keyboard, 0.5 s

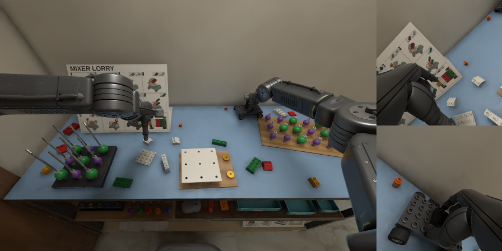R 311 474 579, 0 100 -1, 8 1 100, 16, tips 19 27 102, 12 75 105, 5 36 63, -8 34 55, -18 33 50. L -127 334 322, 0 100 0, 0 0 -100, 61, tips 13 11 103, 13 -89 104, 5 -37 62, -8 -33 56, -18 -32 50. Base. Head 0 46. Camera 521, 0 72 69, 100 0 0

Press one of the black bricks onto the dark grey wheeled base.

R> r1 w1 q1 x3 thumb -6 -14 4 index 0 -4 0 L> x1
